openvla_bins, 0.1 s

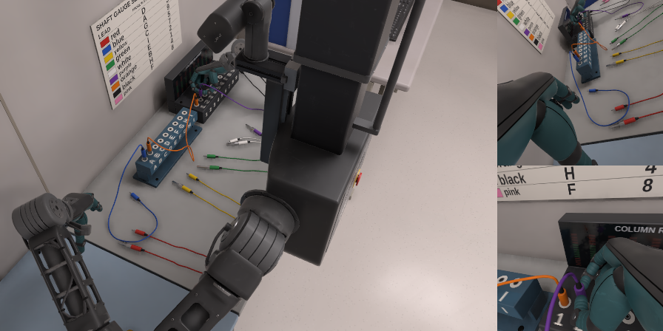R -174 -253 1612, -29 93 21, -91 -34 25, 2, tips 16 34 106, 19 58 108, 7 45 63, -10 43 55. L -380 148 1074, -3 65 76, -10 75 -65, 96, tips 15 12 123, 21 -106 124, 4 -106 125, -13 -107 122. Base. Camera 1148, 3 -65 -76

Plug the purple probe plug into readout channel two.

127 128 129 122 128 128 0 128 128 128 128 128 128 128 128 128 128 128 128 128 128 128 128 128 128 255 128 128 128 128 128 128 128 128 128 128 128 128 128 128 128
